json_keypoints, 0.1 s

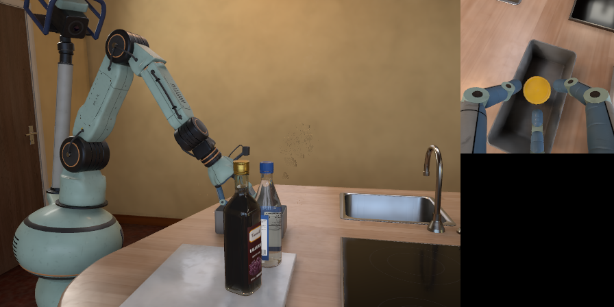R 349 -413 1006, 56 -26 -79, -72 -62 -31, 53, tips 0 -34 147, 30 17 146, -30 17 146. Camera -232 -1350 1320, 48 86 -16, 87 -49 -2
{"arm": {"points": [282.3, -381.6, 1100.5, 375.9, -390.7, 1017.5, 322.9, -435.8, 994.9], "thumb": [0.0, -34.1, 146.6], "index": [30.0, 17.2, 146.3], "middle": [-30.3, 17.5, 146.4]}}

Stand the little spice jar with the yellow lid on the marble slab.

{"arm": {"points": [282.3, -381.5, 1100.6, 372.8, -393.3, 1016.2, 326.0, -433.1, 996.3], "thumb": [0.0, -29.1, 146.6], "index": [26.0, 15.2, 146.3], "middle": [-27.2, 16.1, 146.4]}}
